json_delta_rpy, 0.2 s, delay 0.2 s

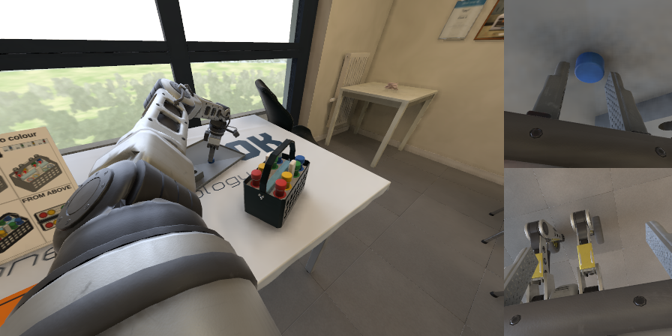R 351 -198 1047, 0 0 -100, 0 -100 0, 110. L 274 726 783, -27 15 -95, -48 -88 0, 38. Base. Head 58 36. Camera 86 74 1190, 43 69 -59, 85 -53 0

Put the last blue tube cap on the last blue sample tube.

{"left": {"position": {"x": -0.2, "y": 0.0, "z": -1.5}}}
